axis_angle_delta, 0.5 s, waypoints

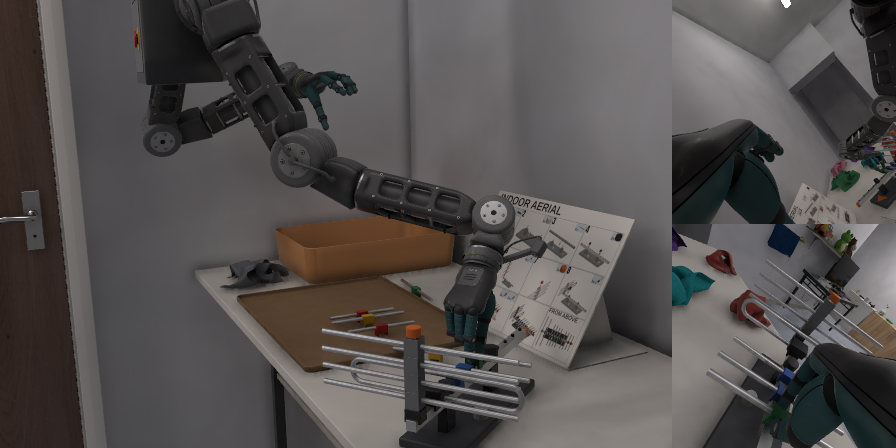R 362 -619 106, -3 -2 -100, -77 -64 3, 4, tips 15 33 124, 16 58 125, 7 45 63, -10 43 56. L 359 121 459, 25 -66 -71, -24 67 -70, 96, tips 15 12 123, 21 -106 124, 4 -106 125, -13 -107 122. Base. Camera -186 -1776 579, 27 94 -20, 96 -28 -4

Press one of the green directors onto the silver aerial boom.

right position: 0.0 0.1 -1.3; rotation: 0.97 -0.14 -0.19 0.5; gripper: 0.0; thumb: 0.2 1.9 -0.7; index: 0.3 -1.7 -0.6; middle: 0.0 0.0 0.0; ring: 0.0 0.0 0.0
left position: 0.0 0.0 0.0
base: 0.0 0.0 0.0
